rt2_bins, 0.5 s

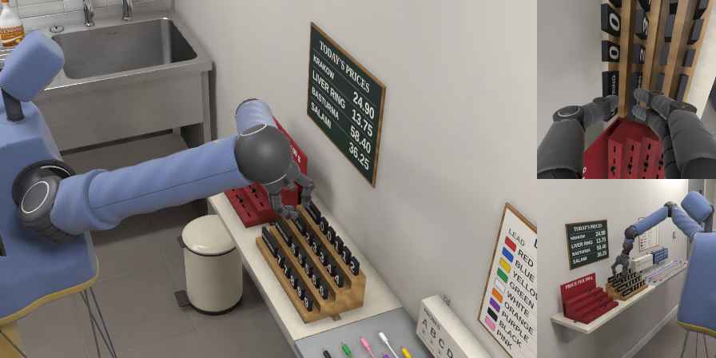R 743 -221 161, 41 -4 -91, -91 7 -41, 22, tips 0 -23 176, 15 21 178, -15 21 178. Base. Camera -111 -1680 1449, 38 72 -58, 89 -46 1

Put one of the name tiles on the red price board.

0 129 131 115 128 128 130 217 128 128 128 128 128 128 128 128 128 128 128 128
